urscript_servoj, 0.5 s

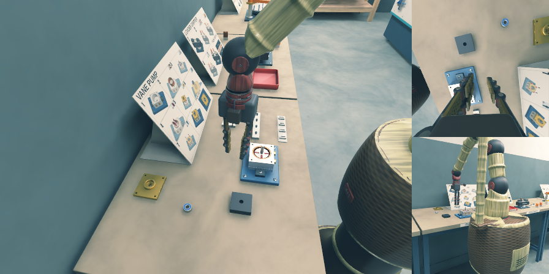R joints 1 13 30 96 0 42 -76, 572 -10 122, -1 0 -100, 97 -26 0, 34. Torso joints 277. Camera 585 487 613, 11 -73 -67, -99 -11 -4
servoj([0.0193, 0.2265, 0.5183, 1.6690, 0.0004, 0.7289, -1.3295])
rq_move(189)
set_torso([0.277])

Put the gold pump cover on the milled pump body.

servoj([-0.0392, 0.5226, 0.4254, 1.3356, -0.0025, 0.8499, -0.9111])
rq_move(155)
